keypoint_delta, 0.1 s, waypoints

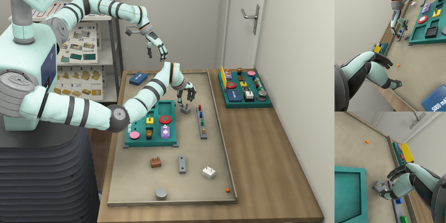R 66 805 1178, 0 100 0, 70 0 71, 40, tips 12 13 104, 18 65 105, 4 65 105. L -57 725 1409, 0 100 0, -86 0 51, 47, tips 12 -9 104, 18 -69 105, 3 -69 105. Base. Camera 1670, -1 59 81, 100 1 0

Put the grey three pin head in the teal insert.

R501521499504501504498501497t500500500i500500500 L500500501495499501503499497t500501500i500500500m500500500 B500501500
